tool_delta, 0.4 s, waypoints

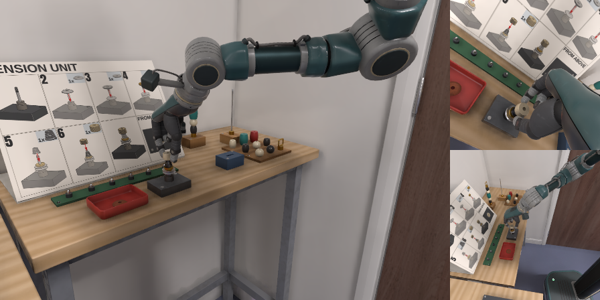R -120 221 633, 0 100 0, -69 0 72, 13, tips 15 27 125, 15 66 125, 7 44 70, -10 42 63, -22 40 57. Base. Camera 1154, 1 31 95, 100 -2 0

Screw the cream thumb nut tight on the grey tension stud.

R499500500500500500487t486510499i513491499m500500499r500500500l500500500 B500500500
